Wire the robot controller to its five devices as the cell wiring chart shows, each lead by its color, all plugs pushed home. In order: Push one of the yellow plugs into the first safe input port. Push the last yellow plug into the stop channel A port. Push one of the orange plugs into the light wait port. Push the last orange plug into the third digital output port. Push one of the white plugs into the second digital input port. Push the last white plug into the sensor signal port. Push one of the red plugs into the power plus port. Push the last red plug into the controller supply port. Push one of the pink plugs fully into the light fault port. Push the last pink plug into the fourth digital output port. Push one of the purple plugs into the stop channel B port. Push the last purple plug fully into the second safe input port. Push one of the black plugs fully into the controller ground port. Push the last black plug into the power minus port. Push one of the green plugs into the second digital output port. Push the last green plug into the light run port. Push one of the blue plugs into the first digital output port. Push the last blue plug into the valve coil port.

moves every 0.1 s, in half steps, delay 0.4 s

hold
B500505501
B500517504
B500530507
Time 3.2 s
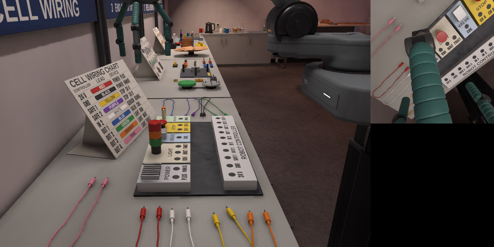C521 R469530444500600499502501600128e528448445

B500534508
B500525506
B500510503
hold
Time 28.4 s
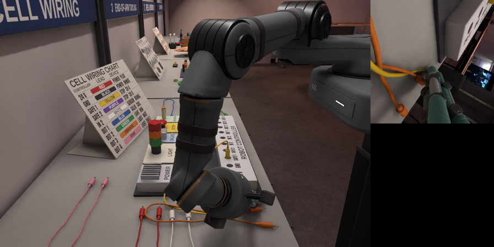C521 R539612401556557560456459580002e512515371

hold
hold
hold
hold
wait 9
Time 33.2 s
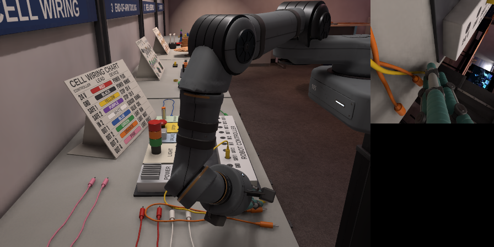C521 R539611401555558560457459580020e512512371

R479496482488500510500
R484498485493500505500
R491500491
R496500497
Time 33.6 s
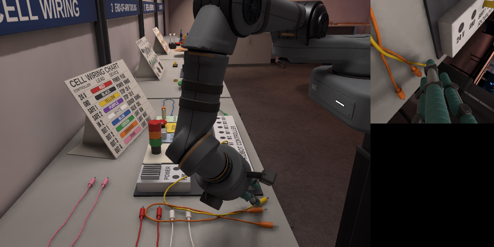C521 R535605397548571552461464585028e514498375

hold
hold
R504504503500504498500
R509506506503506496500
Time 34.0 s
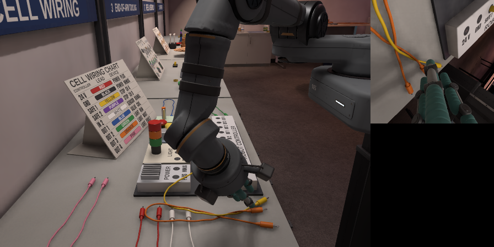C521 R531604394544576547462468587028e515494377

R515508510507508493500
R522512514510512489500
R528516517512516488500
R531518521512518486500
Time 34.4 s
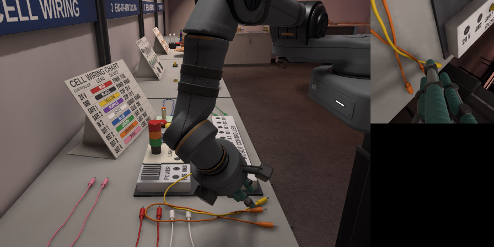C521 R532605394546576547464468587028e515495377

R529518521512516486500
R525516518510514485500
R520514513508512489500
R516512511505508495500
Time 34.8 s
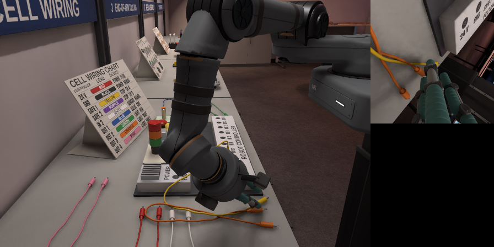C521 R537608397556568548470463588028e512501377

R509514506502504498500
R502516500
R498512500
R498508500498500500485
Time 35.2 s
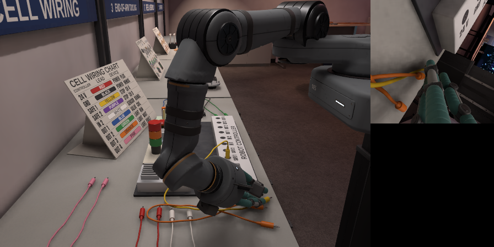C521 R542611401567558546475459588026e507511379

hold
R500508498
hold
hold
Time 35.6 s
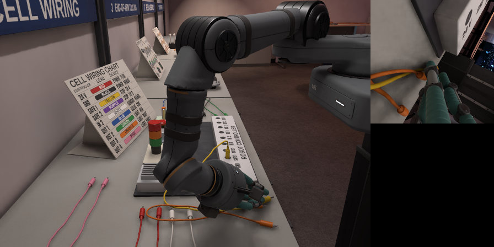C521 R543612402568557546476459588024e506515380

hold
R500506498500500502491
R500506498500500502491
R500506498498498502491
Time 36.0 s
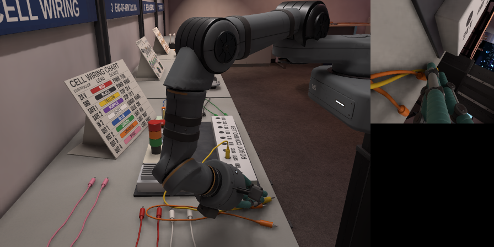C521 R543613402568557546476459588015e506515380

hold
hold
hold
hold
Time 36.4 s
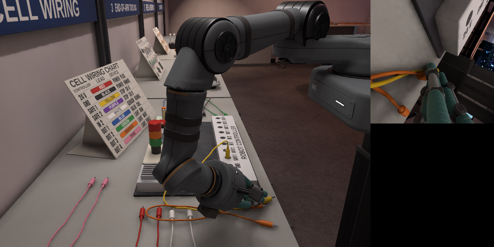C521 R543613402568557546476458588014e506515380

R500494498498500502500
R498478498497500504500
R495454503497500508492
R492434511494502509485e515416533
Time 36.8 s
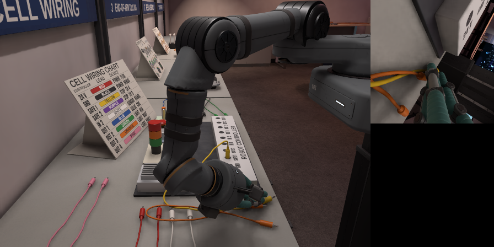C521 R543612402568557546475459588014e507514380

R489418520492504513500
R483406530491506517500
R476404535491506521500
R471410542490506523500
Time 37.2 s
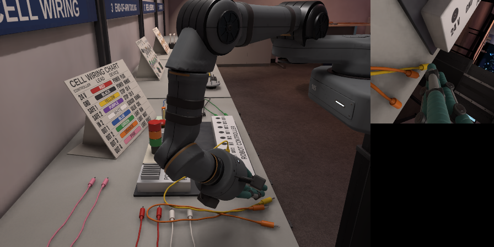C521 R542603402565562544478460589012e509502383

R466422549490508527500
R462434557489508531500
R460450562489506531500
R457464566491506533500
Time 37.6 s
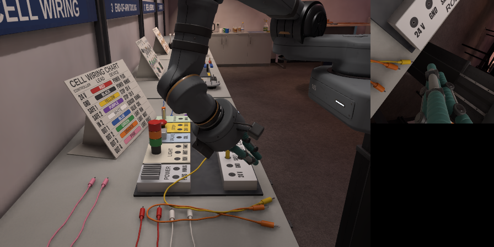C521 R537585409557574536487465593012e514480395

R452478569491504533500
R451486575490502535500
R451494579492502535500
R453498579492502535500
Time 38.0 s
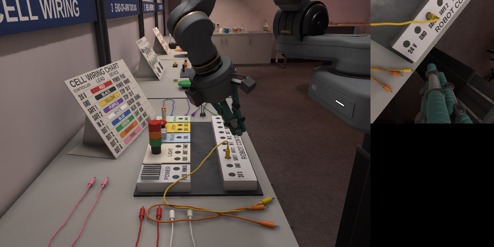C521 R529572422539589525500473596012e526459417

R453502579492502535500
R452502581492502537500
R456502584490502537500
R460502587490502537500
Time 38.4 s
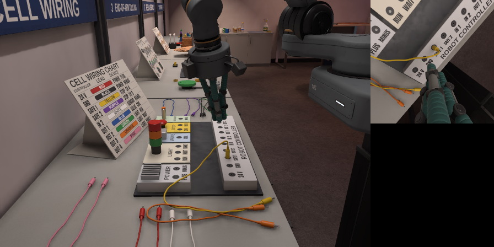C521 R518570438514597517509481598012e538450435

R463502589492502537500
R468502588492502537500
R471502591490504535500e521514572
R473504593490504535500e508516576
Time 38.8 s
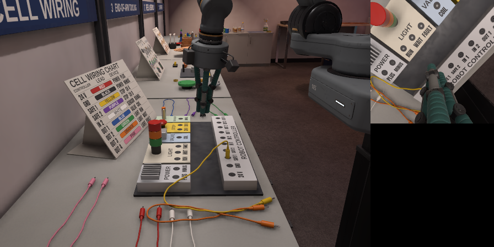C521 R507570459484598509515493599012e550448454

R473510595493504533500
R476518597493506531500
R477534593491504529500
R478550586492502525500
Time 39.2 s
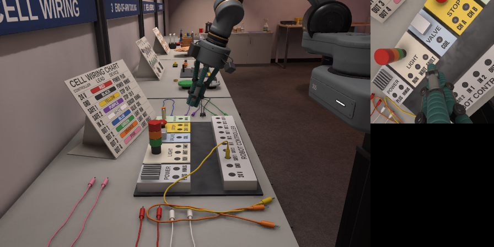C521 R501571477462592504517503598012e554449465

R481560568493500517500
R486562546496500510500
R494550527499500504500
R497534516500500500500
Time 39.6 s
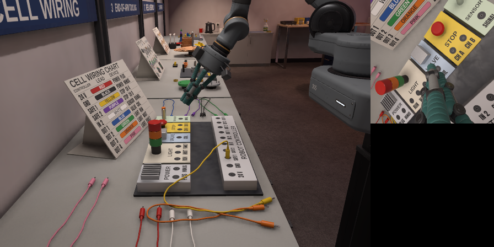C521 R496577497442582500518513597012e554458484

R499518506
hold
hold
R500500500
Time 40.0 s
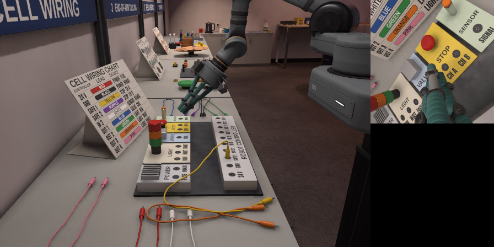C521 R494588506437578497516517597012e552473498

hold
hold
hold
hold
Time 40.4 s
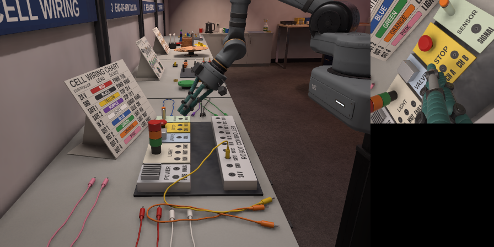C521 R493590506437578497517517597012e551475499

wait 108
R501490496501500496514
R502478490503502492500
R503464480506504487500
R505450468509504483500
R510442449511504480500
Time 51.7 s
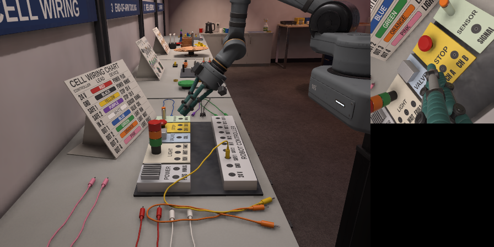C521 R493590506437578497517517597012e551475499

R515442432510502475500
R517454418508502473500
R519468408506500473500
R524482403505500470500
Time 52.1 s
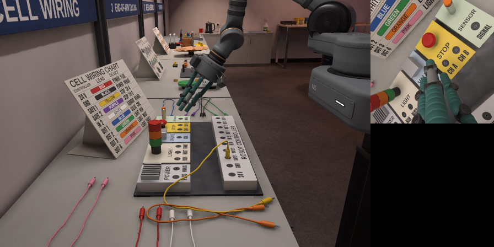C521 R494582502444583502520512597028e551465490

R526492403503500470500e474474423
R528498399503498470500e471484428
R529502397503498468500e476494433
R534500400503498470500
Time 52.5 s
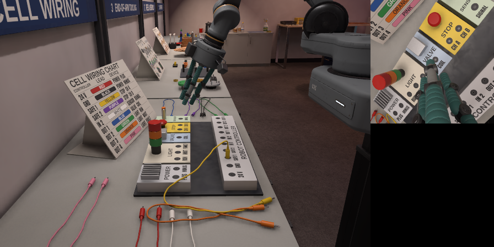C521 R498571485461592508522501597028e552451471

R538500403503498470500
R540500403503498470500
R542500403503498470500
R544500404501498468500
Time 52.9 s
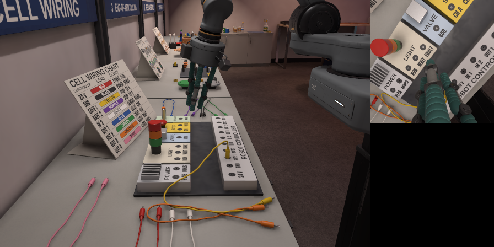C521 R504570464482598510521494597028e548447455

R544502406501498468500
R544506406503498468500
R545514408503498468500
R545528412503496468500
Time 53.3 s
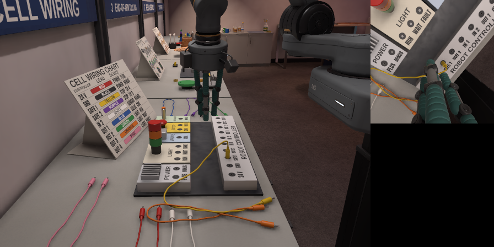C521 R513569442503599513518487597028e542447441

R544544418505496466500
R538560429507496469500
R530572440509496471500
R524582453508496477500
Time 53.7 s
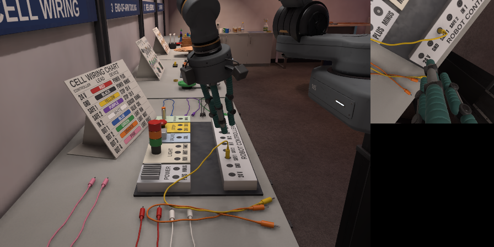C521 R523570422526595516512480597028e532451424

R518586462505498481500
R514578474502500486500
R509566483501500492500
R504548490501500496500
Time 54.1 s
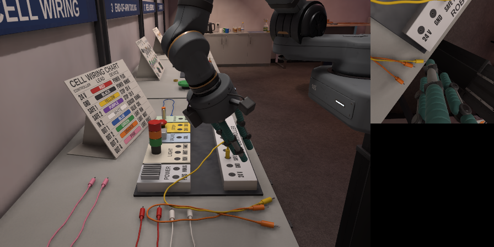C521 R531583406548585523503472596028e517467403

R501532494
R500516498
hold
hold
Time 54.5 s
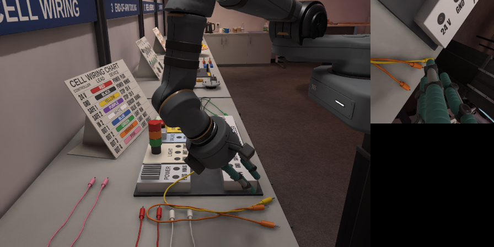C521 R535600400558577527498468595028e508487391

hold
R504500503500500502495
R510500504501498504500
R515498505504498511500
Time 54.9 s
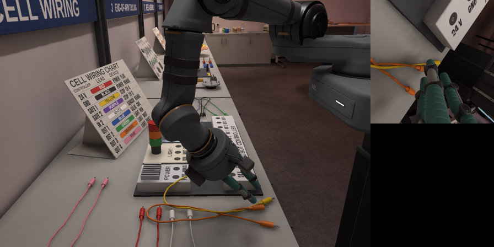C521 R535604399558577527498468595028e507492389

R521496507505498517500
R527496508507498521500
R533500511508498524500
R539504512510498524500
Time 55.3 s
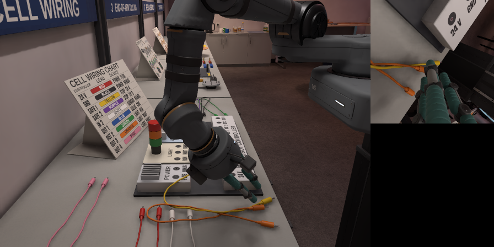C521 R536604400557578528498467595024e508490389

R540510515509498522500
R532518513504498513500
R523526510
R509526506
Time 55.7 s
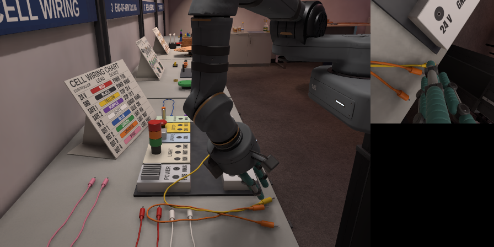C521 R542604402543584533502462593023e517484385

R502522500
R500514500
R498510500
R492506499
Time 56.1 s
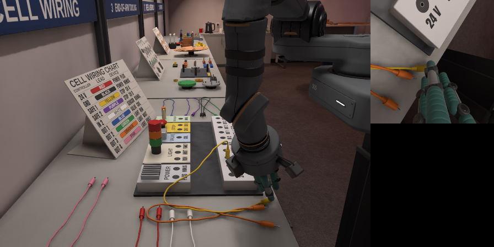C521 R549608404534587537505459591023e525485379

R488502496
R487500494
R487498494500500500507
R491498492
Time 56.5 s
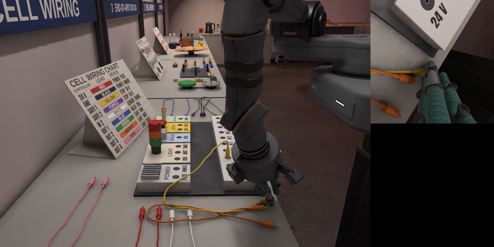C521 R549612405534586537505459591023e524489378

R496498489500500500514
R498496488
R498496488500500500508
R499498492
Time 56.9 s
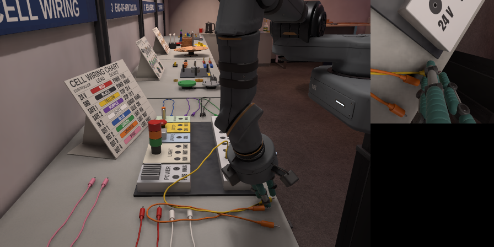C521 R546612404534586537505459591023e522489378

R497496493
R492484497500502500500
R488472500498506498485
R482476501495516495500
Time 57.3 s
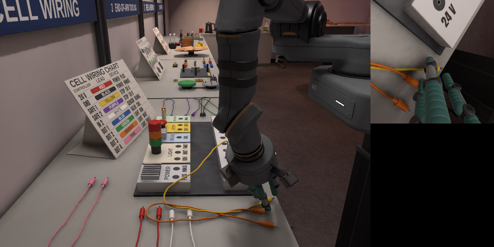C521 R546611401535586537505459591041e522488377

R478486500495524493500
R478492500493528493500
R480494499493532493500
R480496499493532493500
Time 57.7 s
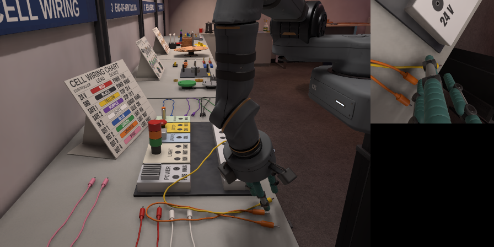C521 R544607400536586536507460591042e522485379

R482498501491532491500
R482498501491532491500
R482498501491530492500
R482498501493530493500
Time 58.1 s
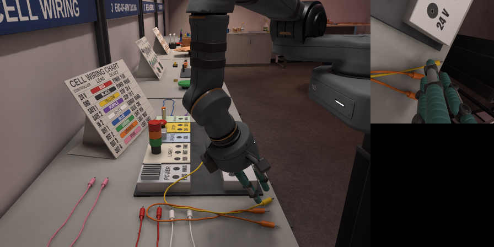C521 R539605400546586522524463590028e514484391

R482500499493532491500
R482500499491532491500
R482500501491530492500
R484500501493526495500
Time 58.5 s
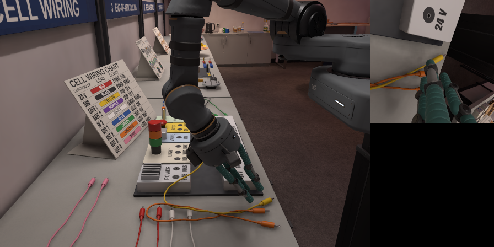C521 R535604400555583505543467584028e507486403

R486500500495520495500
R486500498497514495500
R488502500498510498500
R494502501
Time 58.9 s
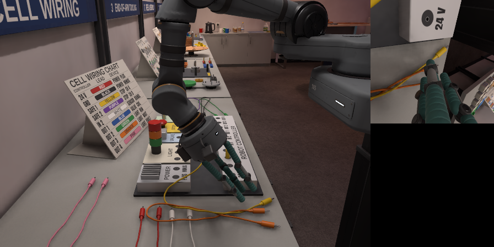C521 R531604400560579486559468574028e502489415

hold
hold
R505502497500498498493
R511506496499494496500
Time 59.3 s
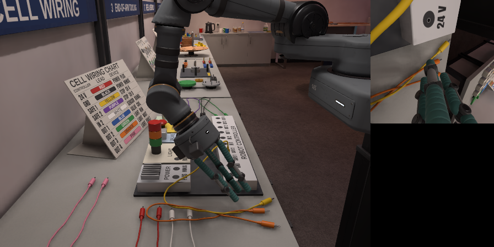C521 R528604400560577477567468567028e500491421

R515510492497488491500
R522512491498484488500
R530516489496480485500
R535520485497478483500
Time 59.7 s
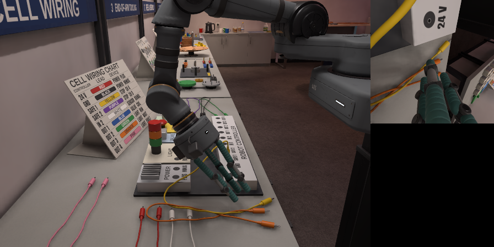C521 R528604400560576477567467567027e500492421

R532520487497478483500
R528516488496480485500
R522512491498486489500
R515510494499490494500
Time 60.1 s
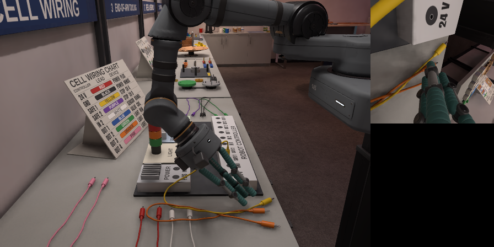C521 R533607398569570483555464575021e498499416

R507508497
R502506498
R499506494
R500504488
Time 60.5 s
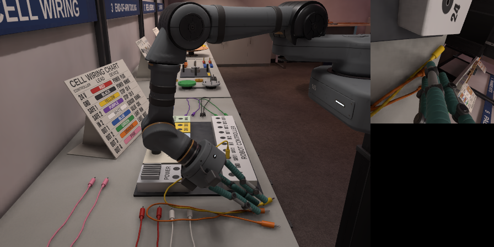C521 R540611395579561493538460583021e497510406

R499504482
R497506481
R493506491
R490504498
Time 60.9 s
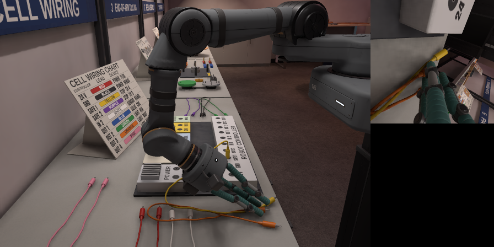C521 R540612395580560494537460584021e497511405

R484506501
R482506501498500502493
R486508500
R492510499500500502490
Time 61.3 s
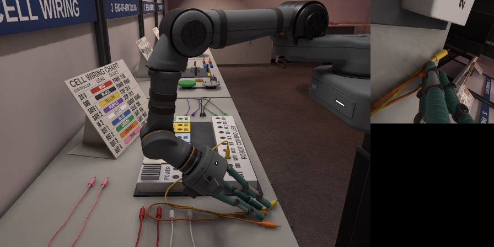C521 R540612392580560495536459584021e497511403

R494512501500500502491
R494510501497500504492
R494510501497500504492
R494510501499498504492
